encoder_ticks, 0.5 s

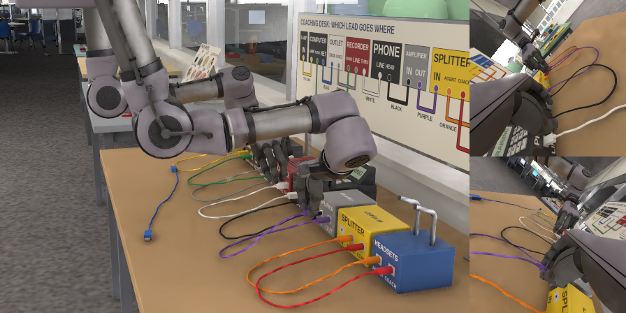R joints 11 -2 86 49 -96 -89, 435 -106 889, 3 23 -97, -8 97 23, 7, tips 15 36 124, 21 57 125, 5 58 125, -12 43 55, -28 40 51. L joints -2 -4 102 44 -80 -83, 423 106 894, 23 -18 -96, -18 96 -23, 29, tips 15 -25 125, 22 -69 125, 5 -69 125, -11 -40 66, -27 -38 60. Torso joints 603. Base. Camera 46 -1149 1291, 21 94 -26, 98 -22 0
2176,2028,3027,2604,953,1036,7,15,36,124,21,57,125,5,58,125,-12,43,55,-28,40,51,2022,2004,3212,2543,1134,1106,29,15,-25,125,22,-69,125,5,-69,125,-11,-40,66,-27,-38,60,603,0,0,2048

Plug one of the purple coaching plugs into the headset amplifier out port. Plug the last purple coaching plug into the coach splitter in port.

2228,2034,2862,2606,1066,938,0,17,57,116,20,44,119,5,49,121,-12,42,56,-27,40,51,2022,2004,3212,2543,1134,1106,29,15,-25,125,22,-69,125,5,-68,125,-11,-40,66,-27,-38,59,603,0,0,2048
